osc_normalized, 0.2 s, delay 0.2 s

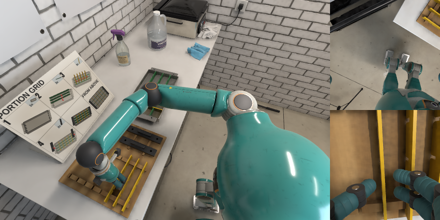R 527 15 46, -9 2 -100, -95 29 9, 20, tips 0 -19 145, 12 18 146, -12 18 146. L 367 236 355, 0 0 -100, 19 -98 0, 126, tips 0 75 145, 12 -74 147, -12 -74 147. Base. Camera 332 183 730, 5 -62 -79, -99 -10 2

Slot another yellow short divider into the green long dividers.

[-0.002, 0.004, -0.008, 0.000, 0.000, 0.000, 0.67, 0.000, 0.000, 0.000, 0.000, 0.000, 0.000, 0.000, 0.000, 0.000, 0.000, 0.000, 0.000, 0.000, 0.000, 0.000, -1.00, 0.000, 0.000, 0.000, 0.000, 0.000, 0.000, 0.000, 0.000, 0.000, 0.000, 0.000, 0.000]
